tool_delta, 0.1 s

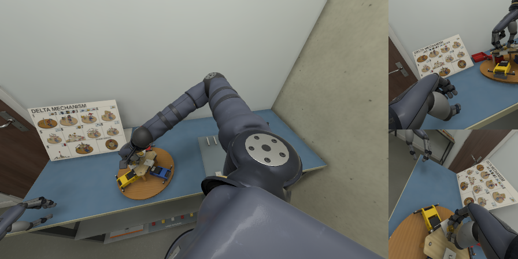R -278 535 310, 1 100 0, -96 1 28, 12, tips 14 33 124, 24 60 125, 6 60 125, -10 42 57, -22 42 51. L -545 561 120, 27 88 38, 19 34 -92, 20, tips 15 -30 124, 21 -64 126, 4 -64 125, -12 -65 122, -27 -67 110. Base. Head -55 46. Camera 662, 0 72 70, 100 0 0

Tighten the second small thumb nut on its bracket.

R499502500499500552488t503513496i499493497m500494497r500501499l501499500 L500500500500500500499t500500500i500500500m500500500r500499500l500499500 B500500500
